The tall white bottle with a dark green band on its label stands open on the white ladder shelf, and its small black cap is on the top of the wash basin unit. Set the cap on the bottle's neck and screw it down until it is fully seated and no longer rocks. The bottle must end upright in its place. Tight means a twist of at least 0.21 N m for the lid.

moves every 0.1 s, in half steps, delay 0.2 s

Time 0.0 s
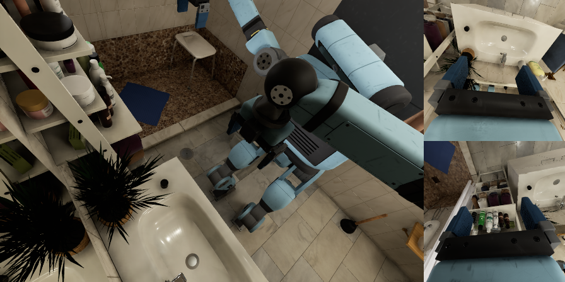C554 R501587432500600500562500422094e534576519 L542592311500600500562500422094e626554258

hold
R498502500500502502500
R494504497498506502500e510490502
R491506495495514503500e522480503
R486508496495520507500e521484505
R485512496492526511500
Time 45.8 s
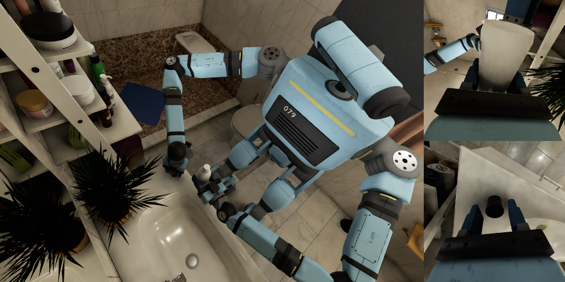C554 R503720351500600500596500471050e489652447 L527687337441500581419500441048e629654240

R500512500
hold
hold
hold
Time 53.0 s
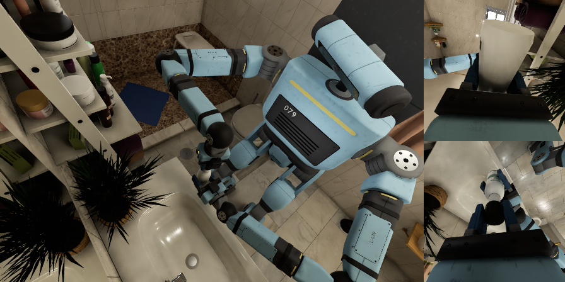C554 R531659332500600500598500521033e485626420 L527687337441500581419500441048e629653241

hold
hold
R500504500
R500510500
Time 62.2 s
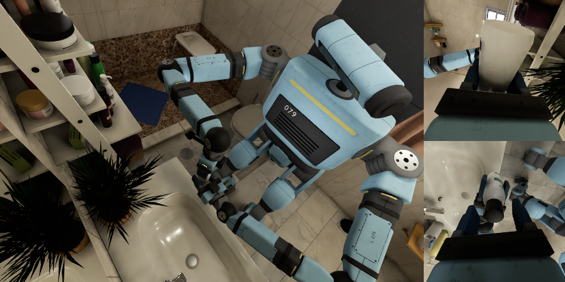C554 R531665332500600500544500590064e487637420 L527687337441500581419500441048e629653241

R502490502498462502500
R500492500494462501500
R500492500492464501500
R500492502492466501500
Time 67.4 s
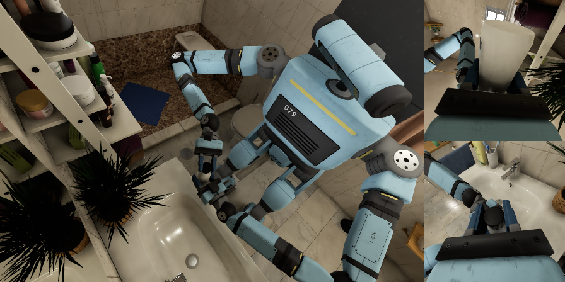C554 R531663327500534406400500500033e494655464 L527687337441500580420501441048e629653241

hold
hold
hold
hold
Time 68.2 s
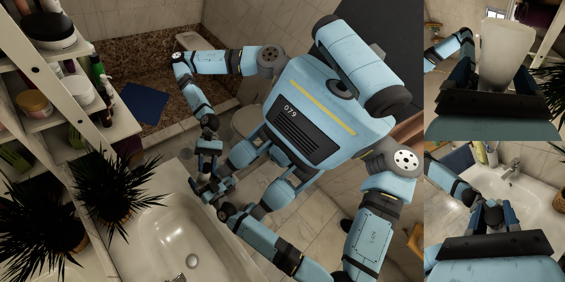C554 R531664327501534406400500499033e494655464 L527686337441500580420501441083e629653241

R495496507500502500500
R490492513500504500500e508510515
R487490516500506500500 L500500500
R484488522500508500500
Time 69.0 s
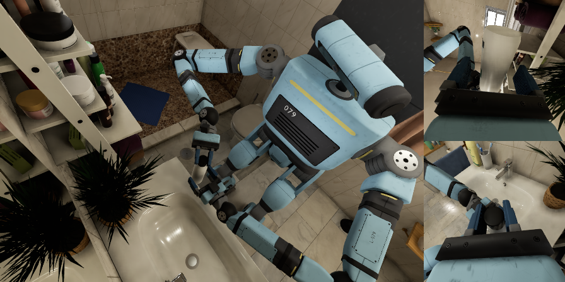C554 R525660334493535406400500507033e497655472 L527687336441500580420501441083e629653241

R463474545500514500500
R463474545500514500500
R461476544500514500500
R461476544500514500500e515462549
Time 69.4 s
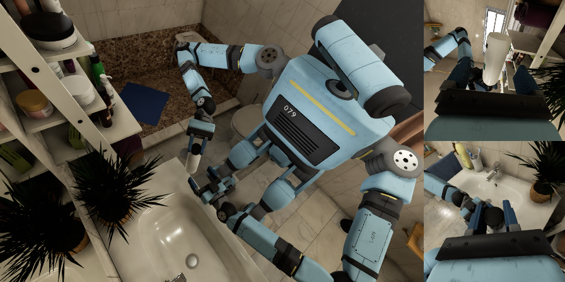C554 R516654344484534408402500517033e499649483 L527687336441500580420501441083e629653241

R461474544500516502500
R463474545500516502500
R463474545500514500500
R463474545500514500500
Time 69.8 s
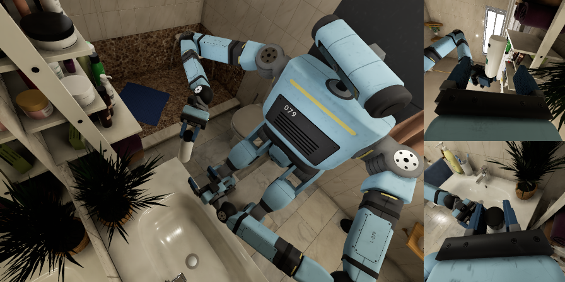C554 R508649353473534410404500529033e503642493 L527687336441500580420501441083e629653241

R463472545500514500500
R463472545500514500500
R461474544500514500500
R461476544500516500500
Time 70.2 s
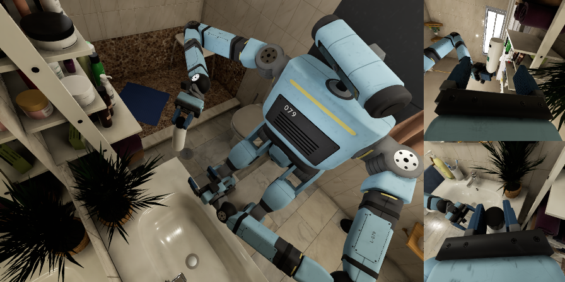C554 R499643363464534413408500538033e507633503 L527687336441500580420501441083e629653241

R461476544500516500500
R461476544500514500500
R461476544500514502500
R461476544500514502500
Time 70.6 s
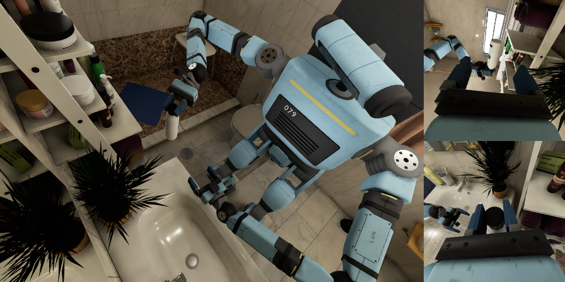C554 R490638373454535418413500549033e513624511 L527687336441500580420501441083e629653241

R459476542500514500500
R459476542500516500500
R457478544500516500500
R457478544500514500500
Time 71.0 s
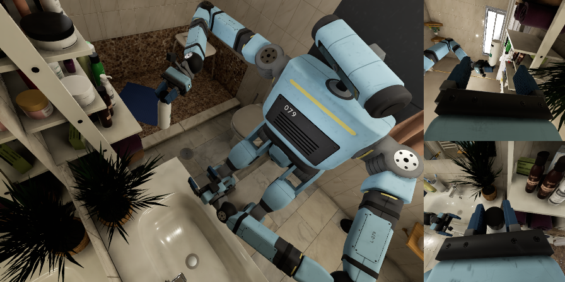C554 R481633382445534424419500558033e519615517 L527687336441500580420501441083e629653241

R455478544500514500500e525480518
R455480544500514500500
R453480541500514500500
R453480539500516502500
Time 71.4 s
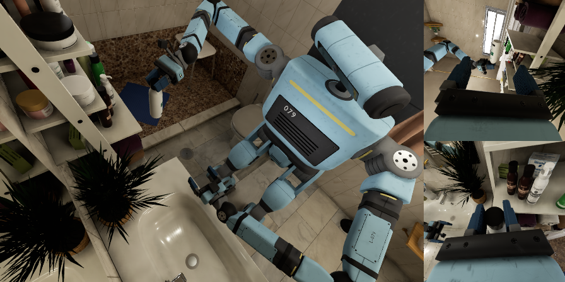C554 R471629392438535430425500566033e525610521 L527687336441500580420501441083e629654240

R455486540500516502500
R453490539500514500500e511496508
R449490539500514500500
R446490536500516500500
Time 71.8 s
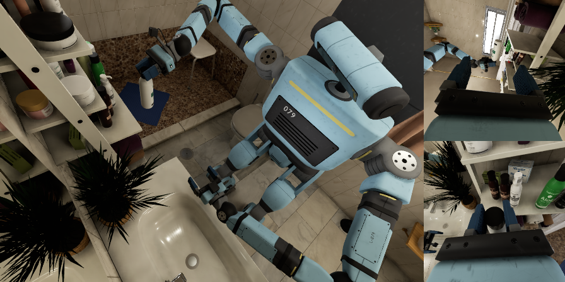C554 R461626401430534437433500574033e528607524 L527687336441500580420501441083e629654240

R446494534500516500500
R451494531500514500500
R455494529500512500500
R459494526500510500500
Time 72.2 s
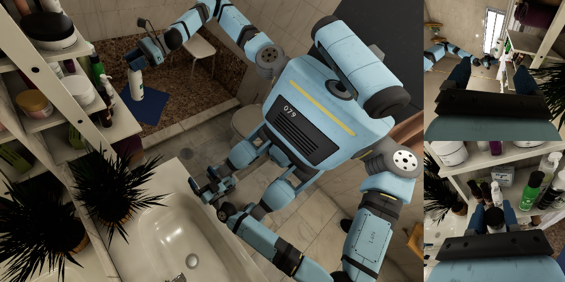C554 R450624407424534444441500581033e528607524 L527687337441500580420501441083e629654241

R466494521500510500500
R475494516500508500500
R480494513500506502500
R486496510500504502500
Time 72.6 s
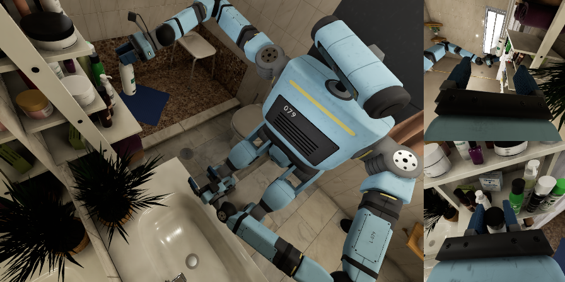C554 R441624412420534450447500585033e527608523 L527687337441500580420501441083e629654241

R491498507
R495498503500502500500
hold
hold
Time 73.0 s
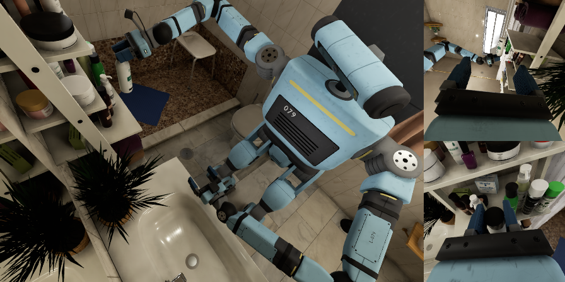C554 R438623414419534452449500586033e527608523 L527687337441500580420501441083e629654241

hold
R502498500
hold
R502496500
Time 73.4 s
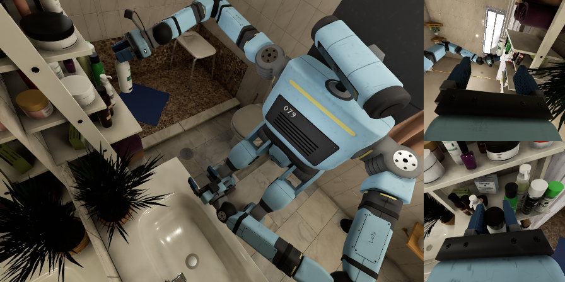C554 R438623414419534453450500586033e526609523 L527687336441500580420501441083e629654241

hold
R502498500
hold
hold
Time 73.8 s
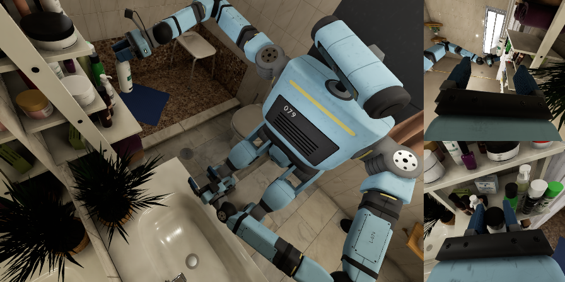C554 R439623414419534453450500586033e527608523 L527687336441500580420501441083e629654241

R498500498
R496500497
R493498495
R489498492
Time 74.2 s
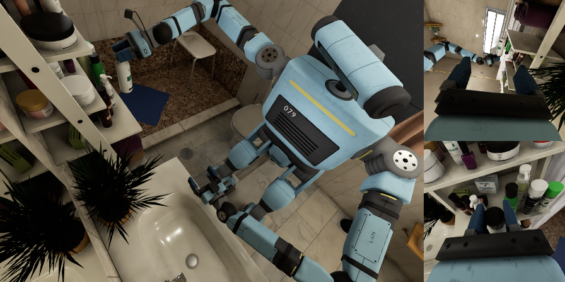C554 R438623414419534453450500586033e526609523 L527687336441500580420501441083e629654241

R486500488
R484502485
R482500485
R480498483
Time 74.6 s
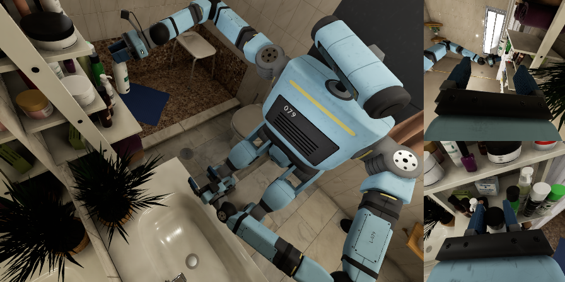C554 R436623412419534453450500586033e524611521 L527687337441500580420501441083e629654241

R478498482
R479498480
R478498482
R478500482
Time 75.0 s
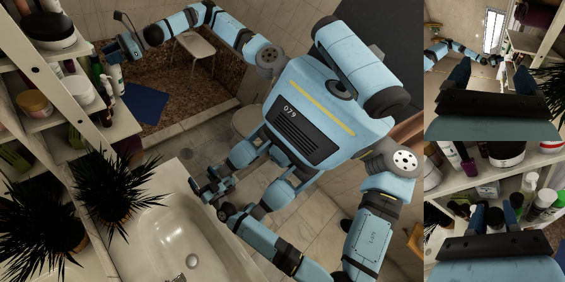C554 R430623408419534453450500586033e518617516 L527687337441500580420501441083e629654241

R478498482
R478496482
R478498482e481510479
R480498485
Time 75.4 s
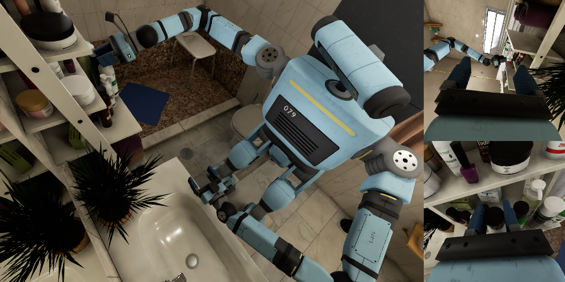C554 R425623404419534453450500586033e513622511 L527687336441500580420501441083e629654241

R482500487
R484504487
R489506492
R497508495
